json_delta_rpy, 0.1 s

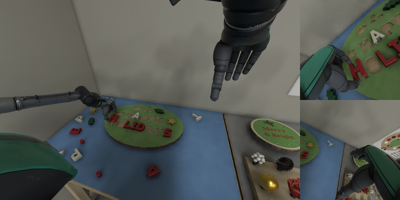R 425 67 381, 0 0 -100, 100 0 0, 96, tips 15 -12 123, 21 106 124, 4 106 125, -13 107 122, -28 104 102. L 439 542 69, 0 1 -100, -97 -26 0, 30, tips 15 -15 125, 16 -74 125, 7 -45 62, -10 -43 56, -22 -42 51. Base. Head 33 29. Camera 113 50 521, 69 48 -55, 55 -84 -4

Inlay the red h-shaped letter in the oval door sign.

{"left": {"position": {"x": -0.4, "y": 1.2, "z": -5.9}, "grip": 0.15}}
